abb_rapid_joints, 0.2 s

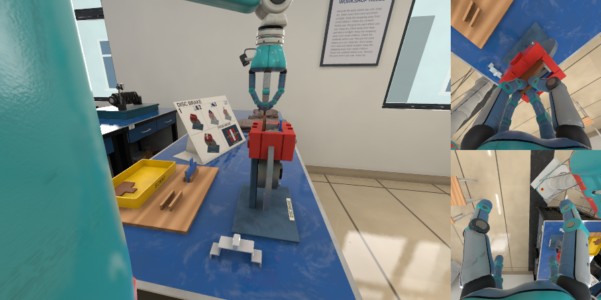R joints 122 62 -69 90 -52 115 155, 366 -206 1383, 0 0 -100, 0 100 0, 126, tips 0 -73 123, 72 0 123, 0 72 123, -72 0 123. L joints 94 82 -93 94 -73 81 74, 467 419 1100, 0 0 -100, 71 71 0, 18, tips 0 15 123, 6 0 123, 0 -17 123, -6 0 122. Torso joints 525. Base. Head 57 21. Camera 128 78 1159, 51 78 -35, 84 -55 0
T_ROB_R: MoveAbsJ [121.5,62.4,-68.9,90.3,-51.8,115.1,155.5], vmax, fine, tool0;
T_ROB_R: g_MoveTo 126.1;
T_ROB_R: Set_thumb [0.0,-72.6,123.2];
T_ROB_R: Set_index [72.4,0.0,123.3];
T_ROB_R: Set_middle [0.0,72.4,123.3];
T_ROB_R: Set_ring [-72.4,0.0,123.3];
T_ROB_L: MoveAbsJ [93.8,81.9,-93.5,94.4,-73.3,80.9,73.5], vmax, fine, tool0;
T_ROB_L: g_MoveTo 17.8;
T_ROB_L: Set_thumb [0.0,14.6,122.9];
T_ROB_L: Set_index [6.4,0.0,123.0];
T_ROB_L: Set_middle [0.0,-16.5,122.6];
T_ROB_L: Set_ring [-5.8,0.0,122.4];
Set_torso [525.4];
Set_base [0.0,0.0,0.0];
Set_head [56.7,20.6];

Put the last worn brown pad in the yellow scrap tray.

T_ROB_R: MoveAbsJ [121.6,62.3,-68.9,90.2,-51.8,115.2,155.5], vmax, fine, tool0;
T_ROB_L: MoveAbsJ [97.7,83.9,-93.5,93.5,-72.0,87.1,71.8], vmax, fine, tool0;
T_ROB_L: g_MoveTo 2.7;
T_ROB_L: Set_thumb [0.0,-9.4,105.9];
T_ROB_L: Set_index [-27.1,0.0,93.0];
T_ROB_L: Set_middle [0.0,17.0,97.6];
T_ROB_L: Set_ring [24.7,0.0,94.4];
